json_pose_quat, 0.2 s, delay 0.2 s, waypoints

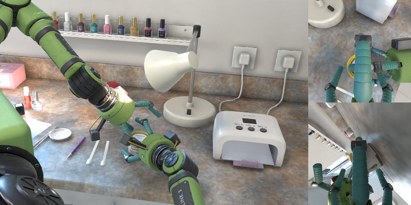R 495 179 44, 17 96 -21, -4 -21 -98, 98. L 510 167 69, 67 -18 -72, 13 -93 34, 102. Camera 31 -489 548, 55 71 -43, 80 -59 4
{"right": {"position": [0.495, 0.179, 0.044], "rotation": [0.626, -0.775, 0.067, -0.053], "gripper": 0.098}, "left": {"position": [0.510, 0.167, 0.069], "rotation": [0.142, 0.919, 0.122, 0.347], "gripper": 0.102}}

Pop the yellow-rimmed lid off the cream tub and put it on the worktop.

{"right": {"position": [0.494, 0.179, 0.045], "rotation": [0.623, -0.777, 0.067, -0.055], "gripper": 0.058}, "left": {"position": [0.509, 0.167, 0.070], "rotation": [0.142, 0.920, 0.119, 0.344], "gripper": 0.067}}
